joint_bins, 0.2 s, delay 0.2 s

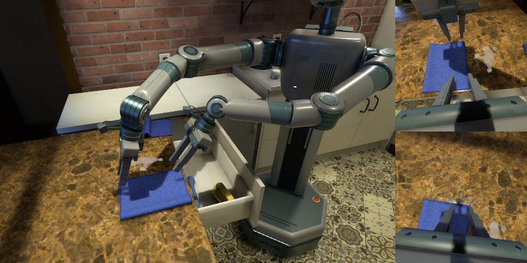R joints 97 32 -115 43 94 -69 -125, 848 -489 287, 23 -22 -95, -68 -73 1, 42. L joints 80 -20 -83 52 -122 60 -147, 708 -361 290, 42 -43 -80, -69 -73 2, 42. Torso joints 711. Camera 1246 28 859, -73 -40 -55, -47 88 -1

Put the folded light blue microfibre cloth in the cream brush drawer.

129 130 123 137 123 134 138 84 121 126 129 132 123 124 133 1 124
